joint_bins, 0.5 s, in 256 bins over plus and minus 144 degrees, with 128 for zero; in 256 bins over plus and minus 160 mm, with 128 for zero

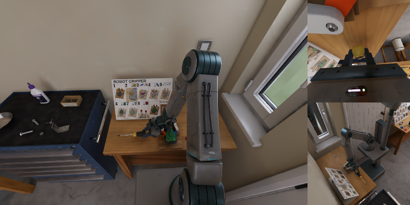R joints 6 43 14 134 91 31 7, 406 187 50, 1 65 -76, -100 3 1, 33. Torso joints 609. Base. Camera 3 146 770, 68 -3 -73, -5 -100 0

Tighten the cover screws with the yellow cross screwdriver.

98 114 104 119 79 131 184 70 128 128 128 128
